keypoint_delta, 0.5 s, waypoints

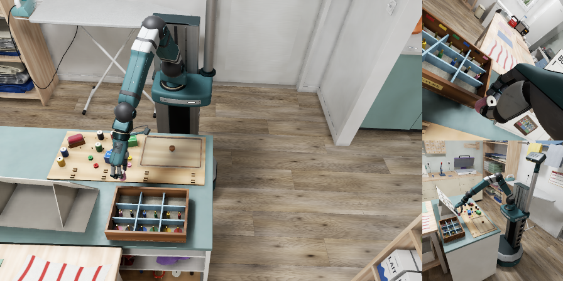R -289 1010 754, -1 100 -4, -26 -5 -96, 21, tips 15 29 124, 21 65 125, 4 66 126. Base. Camera 1133, 4 73 68, 100 -6 0

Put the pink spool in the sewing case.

R504502390497500484502501513t500510497i500496499m500495498 B500500500
